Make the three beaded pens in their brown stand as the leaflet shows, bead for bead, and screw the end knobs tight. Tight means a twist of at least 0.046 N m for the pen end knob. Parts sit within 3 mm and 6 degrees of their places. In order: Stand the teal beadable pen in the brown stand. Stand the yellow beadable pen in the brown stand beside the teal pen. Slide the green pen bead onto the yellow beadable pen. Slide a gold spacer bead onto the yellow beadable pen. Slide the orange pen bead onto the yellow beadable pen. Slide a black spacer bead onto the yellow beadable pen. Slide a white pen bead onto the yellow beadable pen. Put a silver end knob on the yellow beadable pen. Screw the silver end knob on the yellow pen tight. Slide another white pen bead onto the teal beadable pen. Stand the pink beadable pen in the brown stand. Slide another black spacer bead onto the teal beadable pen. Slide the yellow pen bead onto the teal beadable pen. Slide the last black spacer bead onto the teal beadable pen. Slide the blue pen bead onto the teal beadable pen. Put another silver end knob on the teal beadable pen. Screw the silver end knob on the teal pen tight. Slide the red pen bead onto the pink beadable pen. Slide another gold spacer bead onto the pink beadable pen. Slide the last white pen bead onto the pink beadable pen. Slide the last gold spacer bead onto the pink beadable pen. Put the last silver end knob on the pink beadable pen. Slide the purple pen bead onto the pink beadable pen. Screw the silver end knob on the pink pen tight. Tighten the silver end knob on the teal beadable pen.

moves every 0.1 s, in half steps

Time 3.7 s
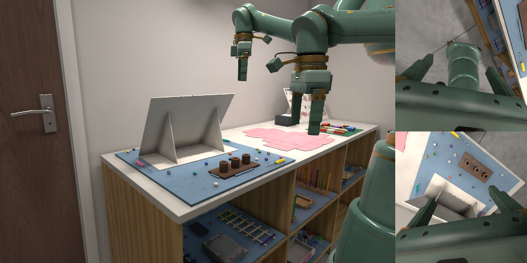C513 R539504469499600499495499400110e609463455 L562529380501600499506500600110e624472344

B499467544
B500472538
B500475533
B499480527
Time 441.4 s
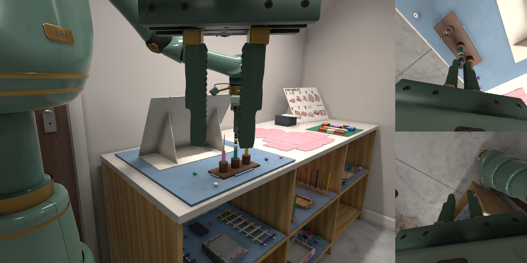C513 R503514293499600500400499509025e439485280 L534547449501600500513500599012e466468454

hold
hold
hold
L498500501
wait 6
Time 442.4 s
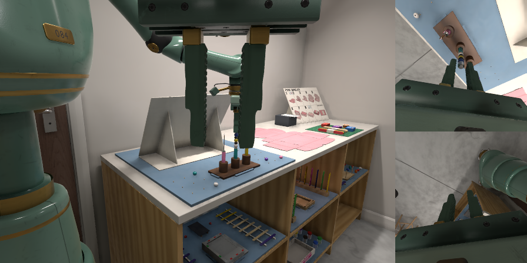C513 R503514293499600500400499509025e439485280 L534547449501600500513500599021e466468454

L499500498500488500500
L499500498500464500500
L500498500500446500500
L498498501500440500500
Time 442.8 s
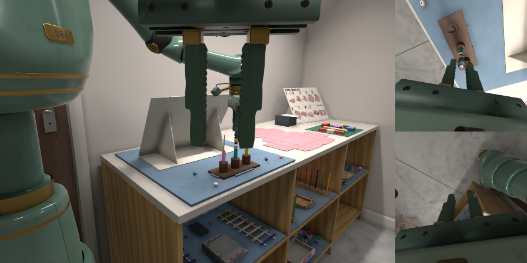C513 R503514293499600500400499509025e439485280 L535547449501600500485500599021e466468454

L497500499500438500500
L499500498500438500500
L499500498500438500500
L500498500500438500500
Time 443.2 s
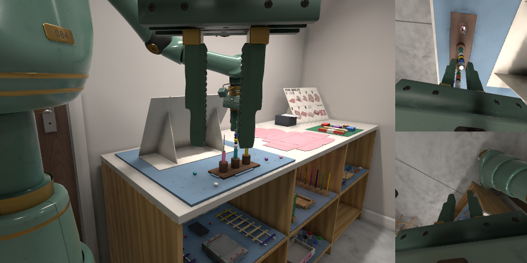C513 R503514293499600500400499509025e439485280 L535548449501600501441500581021e466469453

L498498501500438500500
L498500501502438499500
L500500500502438499500
L500498500500438500500
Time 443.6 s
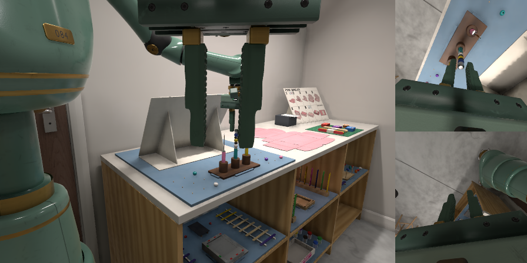C513 R503514293499600500400499509025e439485280 L535547449500600501411500546021e466470453

L500498500500438500500
L499500498500438500500
L499500498500438500500
L500500500500438500500
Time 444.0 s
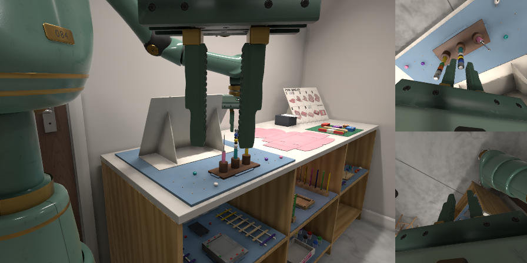C513 R503514293499600500400499509025e439485280 L536547450500600501400500502021e466470452

L498500501500440500500
L498498501500438500500
L500498500500438500500
L500500500500438500500
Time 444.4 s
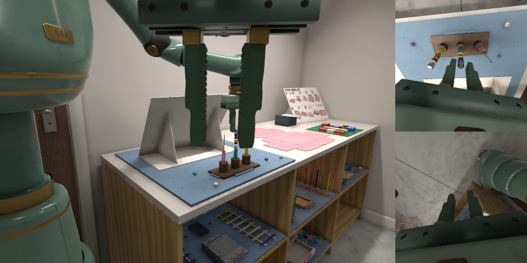C513 R503514293499600500400499509025e439485280 L536547451499600501410500457021e465471451

L499500498500438500500
L499500498500438500500
L500498500500438500500
L498498501500440500500
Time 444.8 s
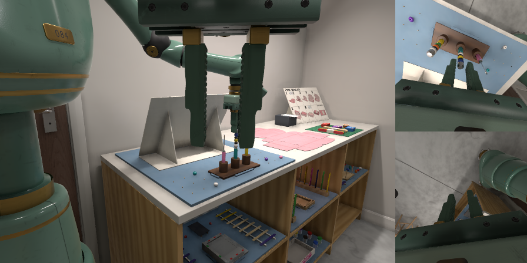C513 R503514293499600500400499509025e439485280 L535547451499600500439500421021e465472449

L500498500500438500500
L500500500500438500500
L500500500500438500500
L500498500500450500500
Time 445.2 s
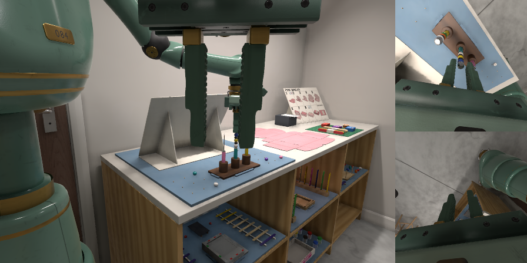C513 R503514293499600500400499509025e439485280 L535547451499600500480500402021e465473448

L500498500500474500500
hold
hold
L499500498
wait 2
L498498501
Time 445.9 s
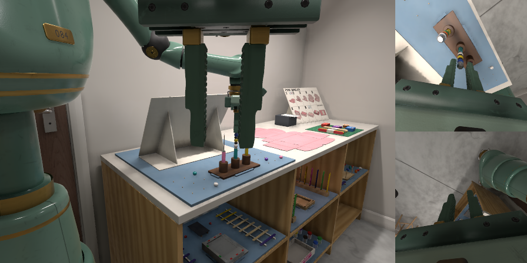C513 R503514293499600500400499509025e439485280 L535547451499600500487500401021e465474448

hold
hold
hold
L499500498500500500497
L499500498500500500497
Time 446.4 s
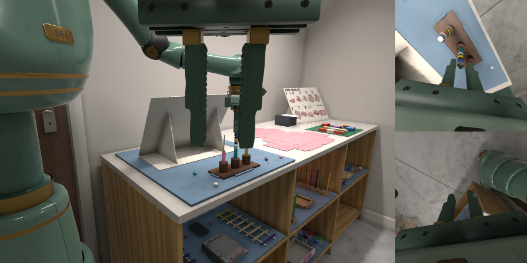C513 R503514293499600500400499509025e439485280 L535547451499600500487500401019e464474448

L498500501500500500497
hold
L500498500500500500497
hold
